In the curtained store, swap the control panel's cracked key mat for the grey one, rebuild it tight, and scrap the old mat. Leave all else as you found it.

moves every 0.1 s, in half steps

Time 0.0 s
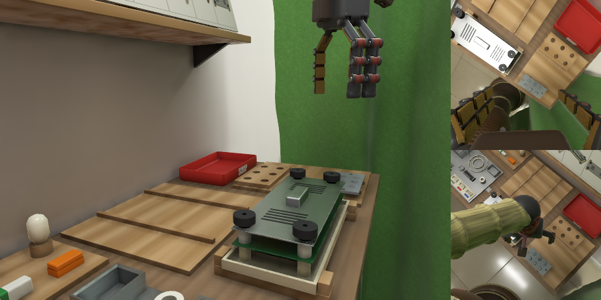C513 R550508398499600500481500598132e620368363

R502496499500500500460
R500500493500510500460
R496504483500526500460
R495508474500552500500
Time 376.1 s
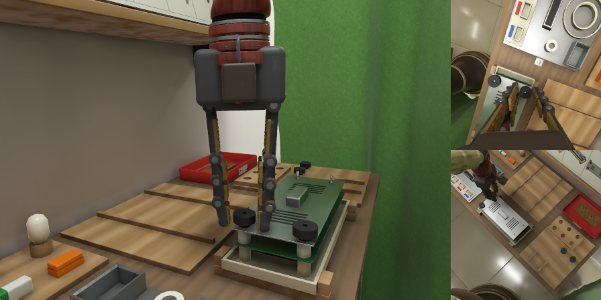C513 R505535339500600500400500496032e581393342

R503496501500374500500
R503498501500374500500
R501496502498382501500
R503498501498424501500
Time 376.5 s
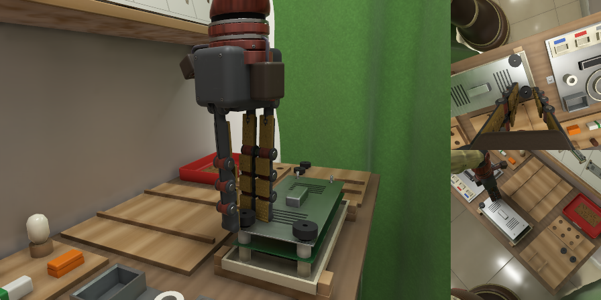C513 R505536340500600500439500421032e581393342

R503496501500468500500
hold
hold
R502498499500502500489
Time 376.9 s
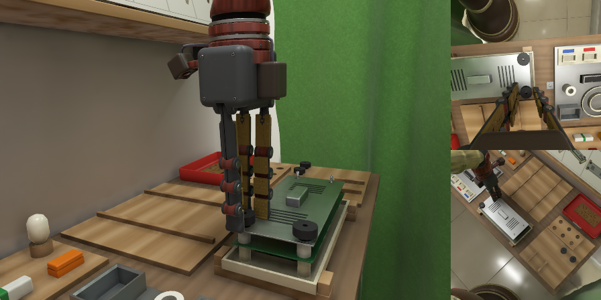C513 R505535340500600500451500413032e581393342

R503498501500506500500
R503496501500514500500
R501496502500528500500
R501496502500566500500
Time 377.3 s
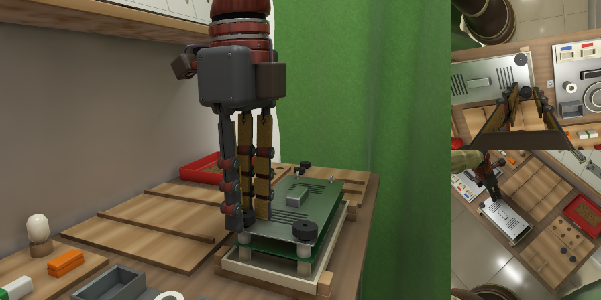C513 R505535339500600500442500418029e581393342

R503498501500602500500
R503498501501622502500
R503496501501626502500
R501496502500628500500
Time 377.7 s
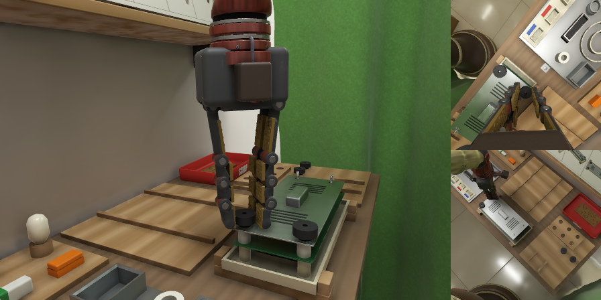C513 R505536339499600500401499483024e581393342

R501496502500628500500
R503496501500626500500
R503496501502626499500
R503496501500626500500
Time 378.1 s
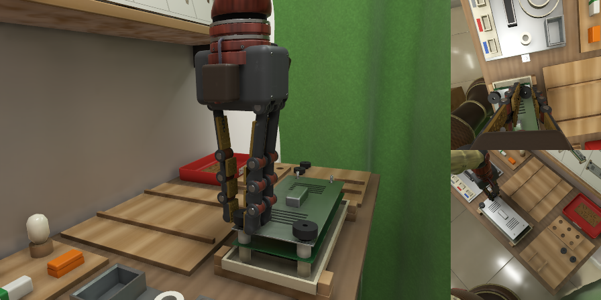C513 R505536339500600500426500567024e581393342

R501496502500628500500
R501496502500628500500
R501496502500626500500
R501496502501626502500
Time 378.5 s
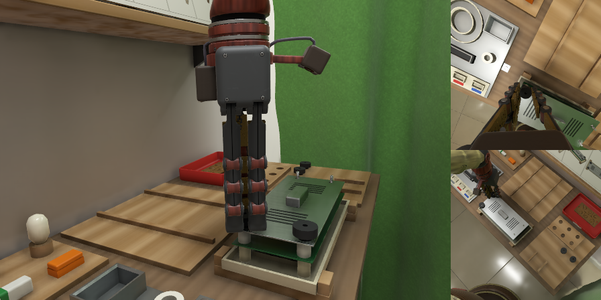C513 R505536339500600500506500600024e581393342

R501496502501622502500
R501496502500594500500
R501496502500562500500
R501496502500546500500
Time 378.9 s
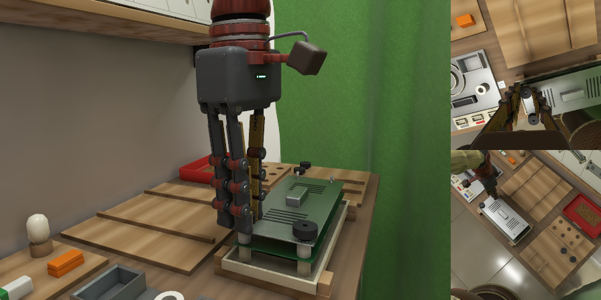C513 R505536339500600499568500574024e581393342

R501496502503542501500
R501496502503542501500
R501496502500546500500
R501496502500574500500
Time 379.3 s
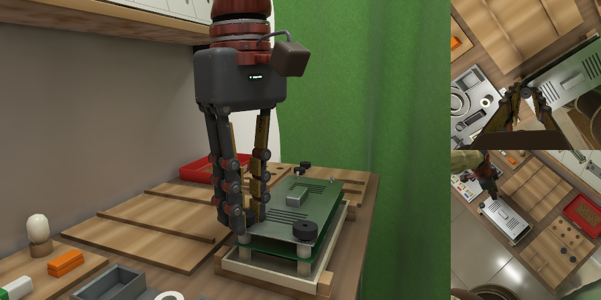C513 R505536339500600500585500553024e581393342

R501496502500604500500
R501496502503622501500
R501496502503626501500
R501496502501628502500
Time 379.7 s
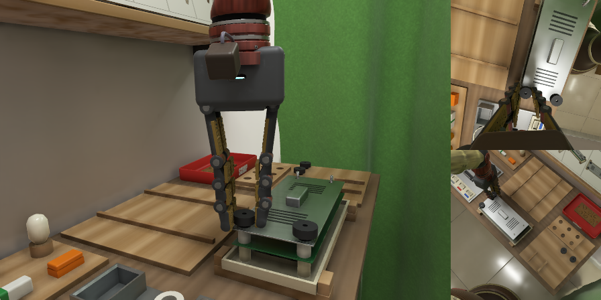C513 R505536339500600500596500472024e581393342

R501496502501622502500
R501496502500594500500
R501494502500562500500
R501494502500546500500
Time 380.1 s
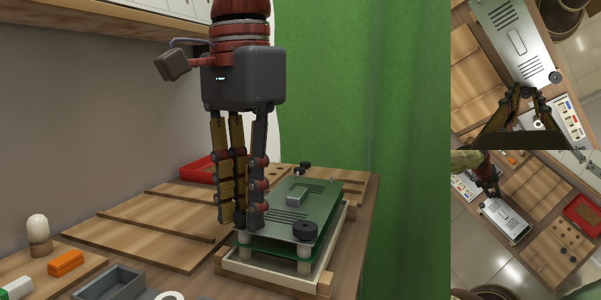C513 R505536339500600499557500418024e581393342

R501494502501542502500
R501494502501542502500
R501494502500538500500
R501494502502524499500
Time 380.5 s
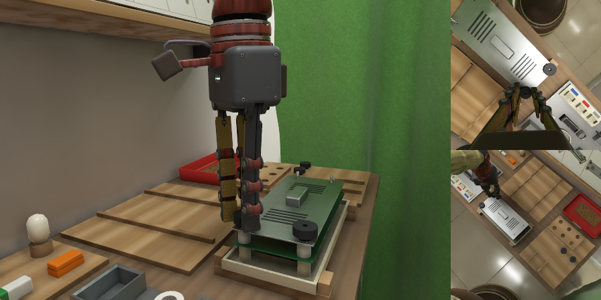C513 R505536339500600499530500405024e581393342

hold
hold
hold
R501494502500498500508
R501494502500496500500
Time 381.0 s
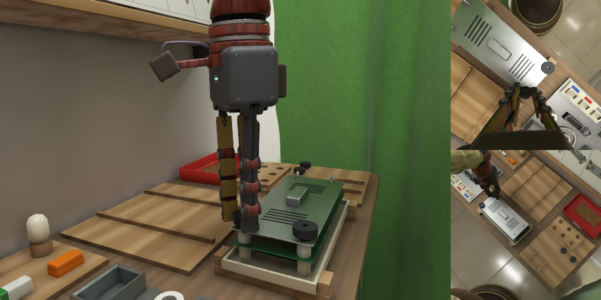C513 R505536339500600500527500404024e581393342

R501494502498488501500
R501494502498472501500
R501494502500434500500
R503498501500396500500
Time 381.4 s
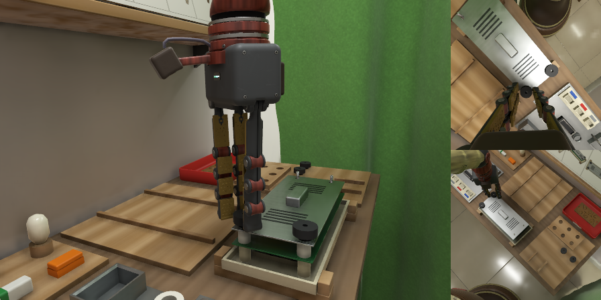C513 R505535340500600500548500412032e581393342

R503500501500376500500
R503498501498374501500
R503498501498374501500
R503496501500374500500
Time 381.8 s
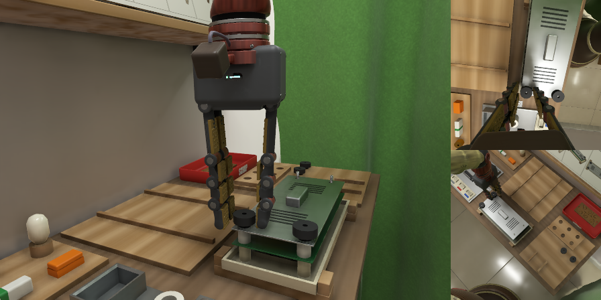C513 R505535339499600500598500481032e581393342

R503496501500374500500
R503496501500374500500
R501498502499372498500
R503498501499372498500
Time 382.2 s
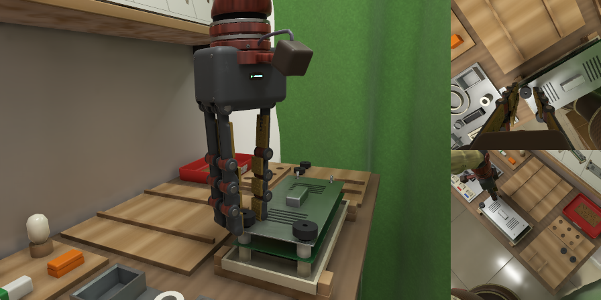C513 R505535339500600500576500565032e581393342

R501496502498374501500
R503496501498374501500
R503496501500374500500
R502498499500374500500
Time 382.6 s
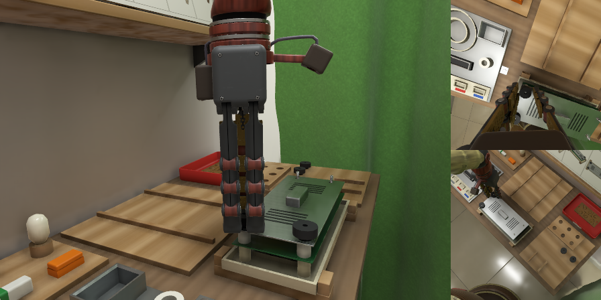C513 R505535340500600500496500600032e581393342

R500498500500374500500
R501496502500374500500
R503496501498372501500
R503496501498372501500
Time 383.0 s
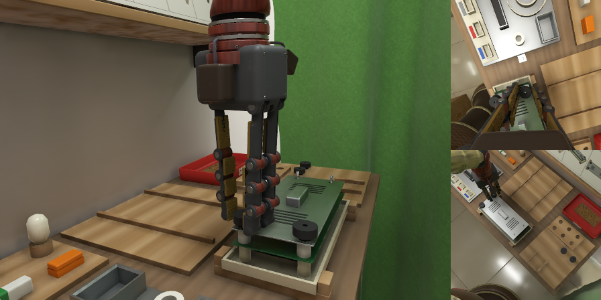C513 R505535339500600500419500559032e581393342

R503498501500374500500
R501496502500374500500
R502496499500374500500
R503496501500374500500
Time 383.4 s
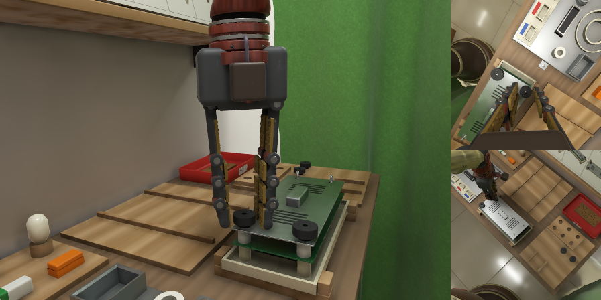C513 R505535340500600500403500474032e581393342

R503498501500374500500
R503498501497382499500
R501496502497422499500
R501496502500468500500
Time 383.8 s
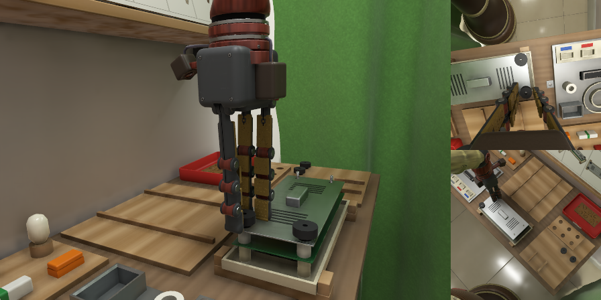C513 R505535339500600500449500414032e581393342

hold
hold
R502496499500502500481
R503496501500504500500
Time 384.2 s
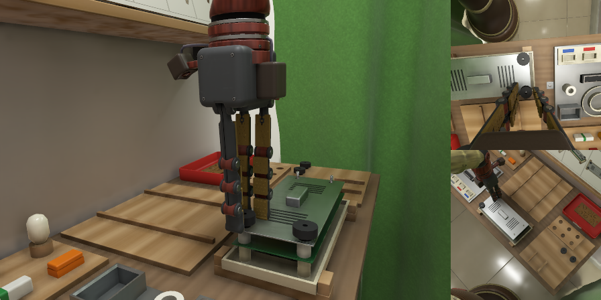C513 R505535339500600500451500413032e581393342

R503498501500514500500
R503498501500528500500
R503498501500562500500
R501496502501596502500
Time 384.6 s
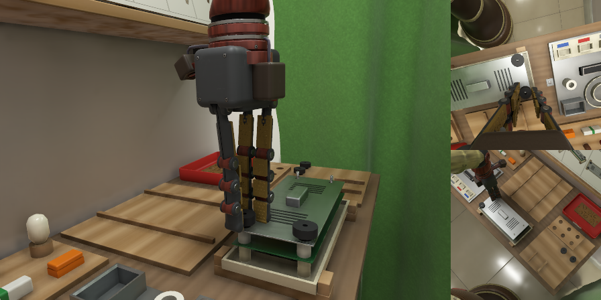C513 R505536339500600500433500426025e581393342

R502496503501614502500
R502496503500618500500
R503496501500618500500
R503496501502618499500
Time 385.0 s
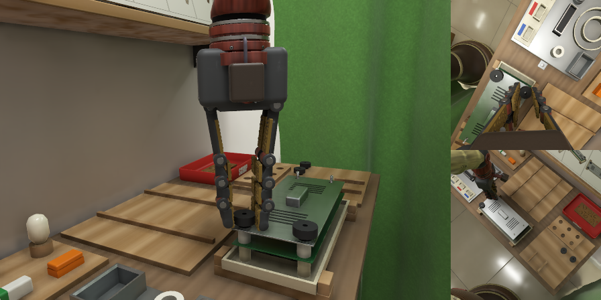C513 R505536339499600500400499499024e581393342

R503496501502618499500
R503496501500618500500
R503496501500618500500
R503496501500618500500
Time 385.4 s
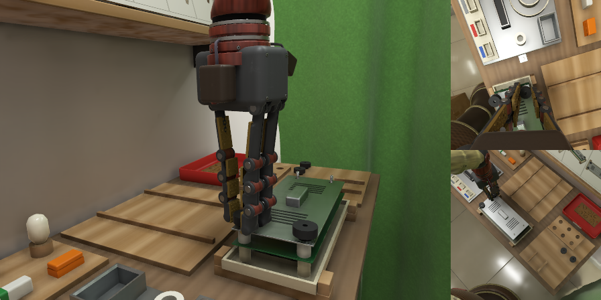C513 R505536339500600500432500574024e581393342

R503496501500618500500
R503496501500618500500
R503494501500618500500
R502494499502618499500
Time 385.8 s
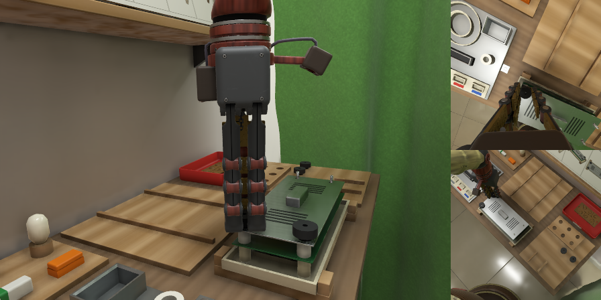C513 R505536340499600500509500600024e581393342

R500494500502618499500
R500494500500614500500
R500494500500594500500
R500494500500570500500
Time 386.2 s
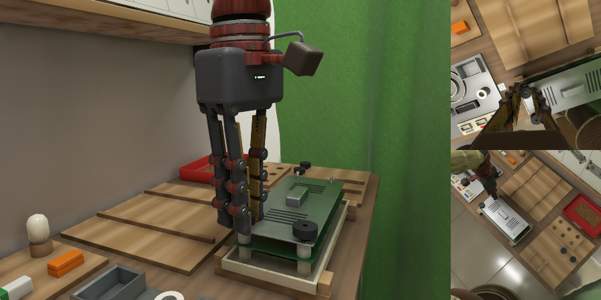C513 R505536339500600499576500565024e581393342

R500494500500546500500
R500494500502528499500
R500494500502520499500
R500494500501520502500
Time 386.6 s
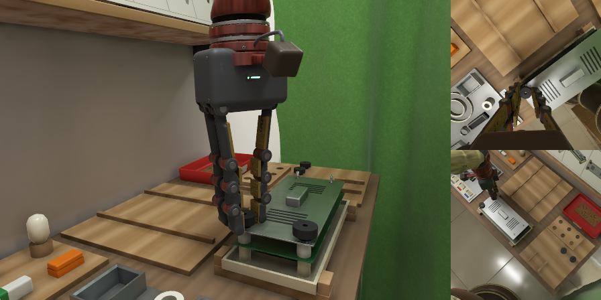C513 R505536339500600500590500544024e581394342

R500494500501520502500
R500494500500520500500
R503496501500494500500
hold
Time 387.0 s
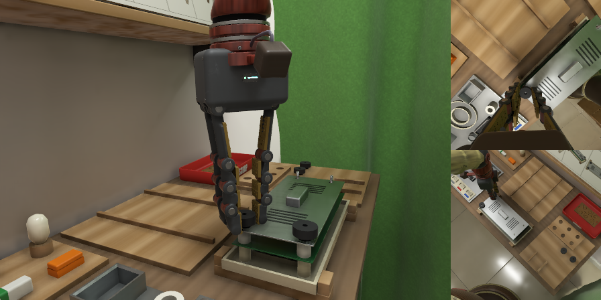C513 R505536339500600500593500536024e581393342

hold
hold
hold
R503496501500516500515
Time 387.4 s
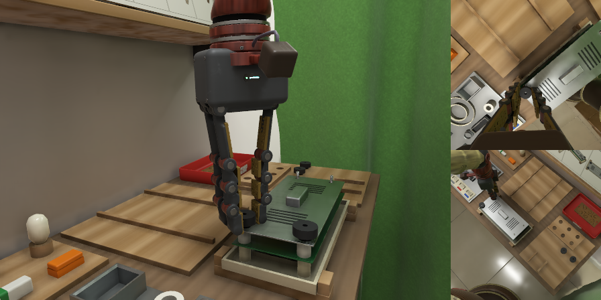C513 R505536339500600500592500539024e581393342

R503496501500530500514
R503496501500526500500
hold
hold
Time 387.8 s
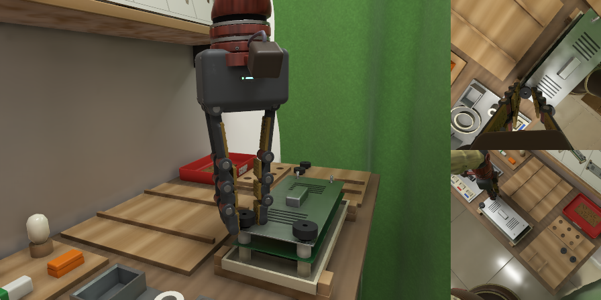C513 R505536339500600500597500526028e581393342

hold
hold
hold
hold
R501484502
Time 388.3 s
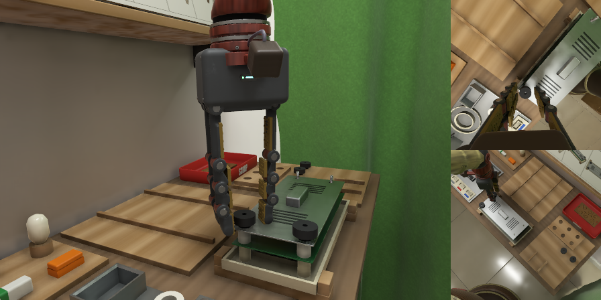C513 R505536339500600500597500526038e581393342

R502468503
R507456515500498500500
R515456531500496500500
R526466562500494500500
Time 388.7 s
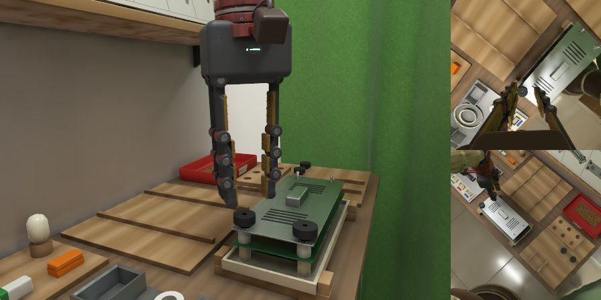C513 R507528344500600500596500528038e585389343

R536480589500492500500
R544492605500486500500
R544496608500482500500
R544498608500478500500
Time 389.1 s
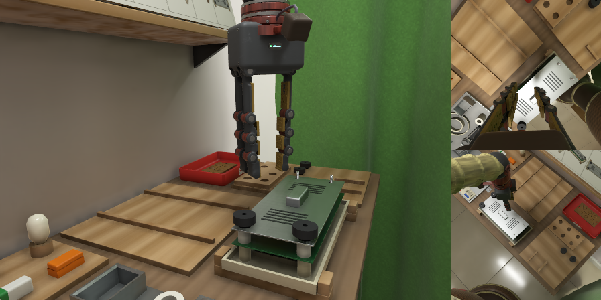C513 R515527365499600499593501537038e591385353

R542498606502474499500
R542498606502468499500
R542496606502466499500
R544496608502464499500
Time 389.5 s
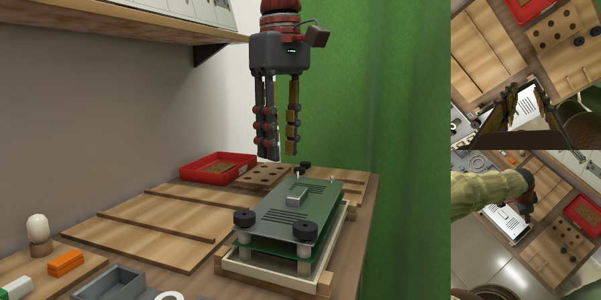C513 R523527387500600499582501557038e595384363

R545496607502464499500
R544498605503464501500
R544498605503466501500
R544498605502468499500
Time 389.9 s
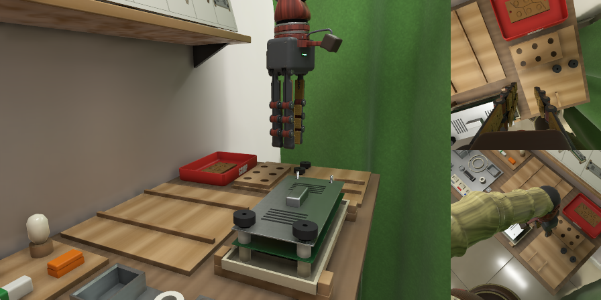C513 R532527409499600499566501576038e599384373

R543502603502470499500
R540518598503474501500
R537536586503478501500
R526556559502484499500
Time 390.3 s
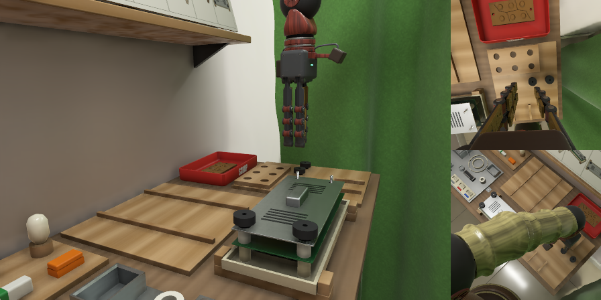C513 R540532429499600499551501586038e600388384

R515566533502488499500
R508556512502490499500
R502536503
R502512499
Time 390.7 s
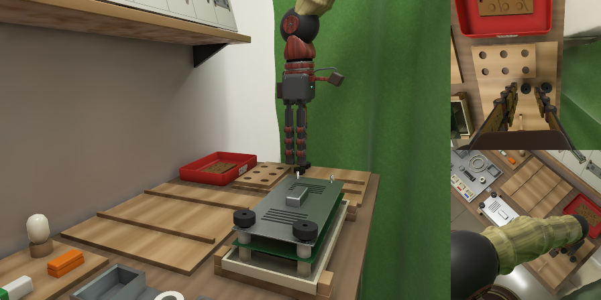C513 R541543432500600499546500589038e596395390

R503502498501500502500
hold
hold
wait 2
R501496497
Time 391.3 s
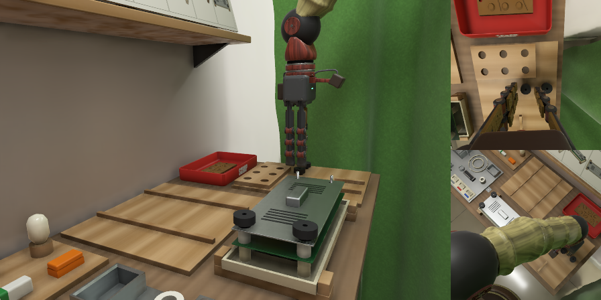C513 R541543432500600499546501589038e596395390

hold
R502496496
hold
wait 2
R503508498
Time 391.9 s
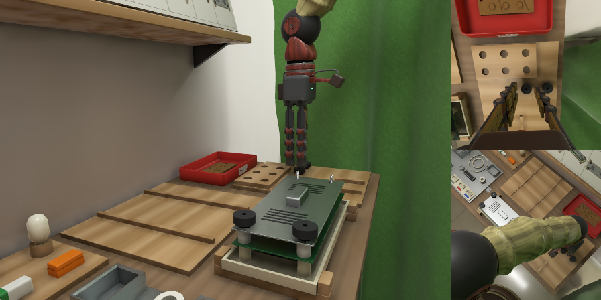C513 R541543431500600499546501589038e596395390

R504520500
R506526498
R503522498503500501500
R503512498
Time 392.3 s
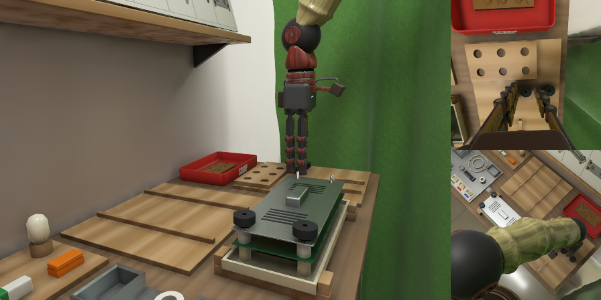C513 R541547431500600499546500589038e595398391

hold
hold
R502496499
R502496499500500500480
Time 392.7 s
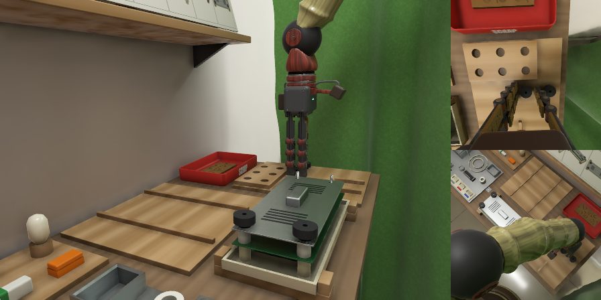C513 R541549431500600500546500589038e594398391

hold
hold
hold
hold
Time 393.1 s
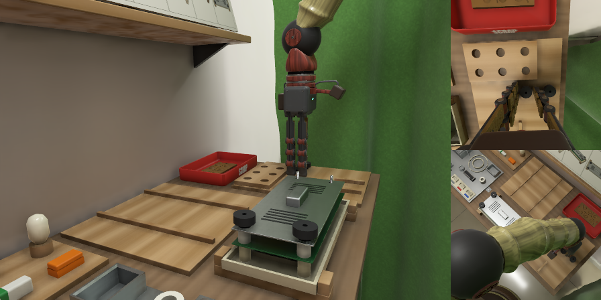C513 R541549431500600500546500589030e594398391

hold
hold
hold
hold
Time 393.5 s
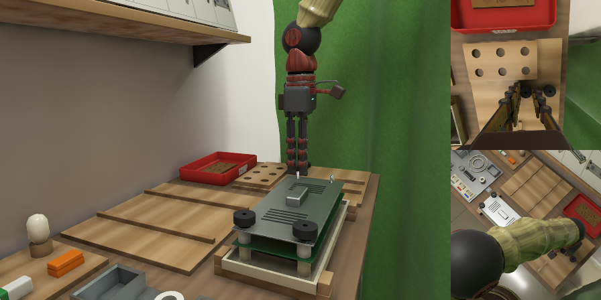C513 R541549431500600500546500589024e594398391

hold
R502494499
R502484499
R502470499
R502450496500492500500
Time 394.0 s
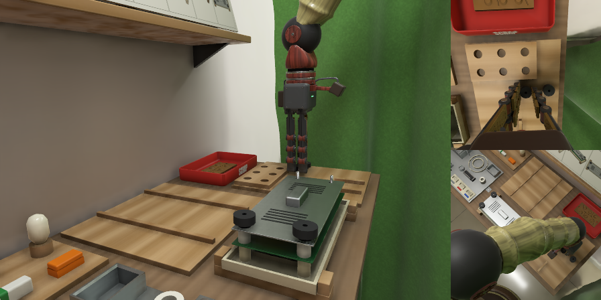C513 R541546431500600501546500589024e595397390

R503436493500480500500
R500430488500454500500
R497434481497428499500
R493444467497408499500
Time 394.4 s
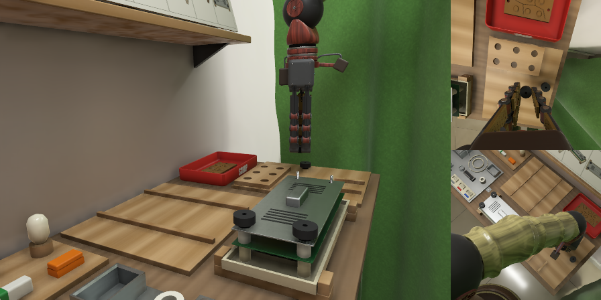C513 R541534429500600500517500598024e600389386

R491454456500398500500
R488468445500394500500
R489478438500394500500
R488488437497394499500
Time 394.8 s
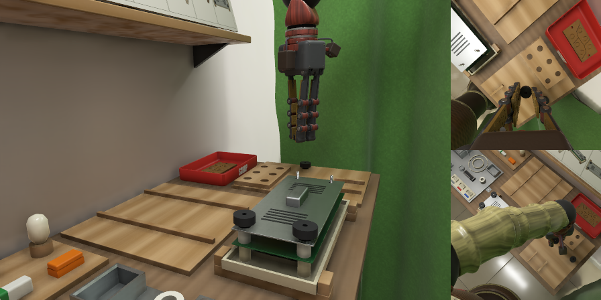C513 R538527419500600501447499585024e602384379

R486494435497394499500
R488496437497394499500
R486496435498394501500
R488496434498394501500
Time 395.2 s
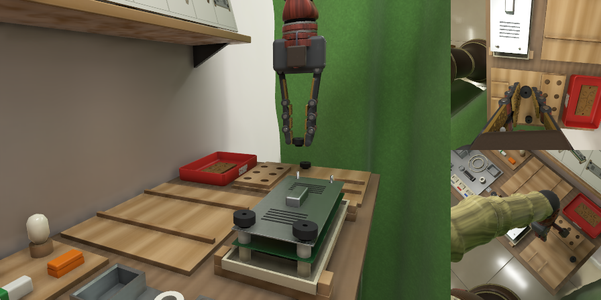C513 R535526406500600500403500525024e601383372

R488498434498394501500
R488498437498394501500
R488498437498394501500
R488502437498396501500
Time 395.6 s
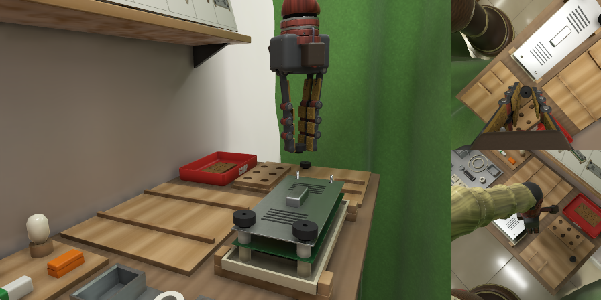C513 R532527393500600500412501452024e600382366

R490508440498404501500
R492512455498430501500
R497514473498456501500
R501508490498478501500
